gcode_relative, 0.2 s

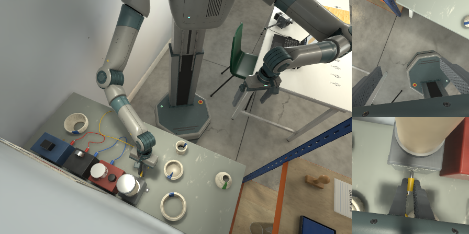R 682 -375 54, 29 -19 -94, -55 -84 0, 13. L 493 169 336, 0 0 -100, 0 -100 0, 128. Base. Camera 913 -267 1034, -48 11 -87, 15 99 4

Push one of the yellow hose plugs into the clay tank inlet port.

T1 G91 G1 X4.5 Y-3.3 Z0.2 A0.2 B0.4 C0.0 S0.1
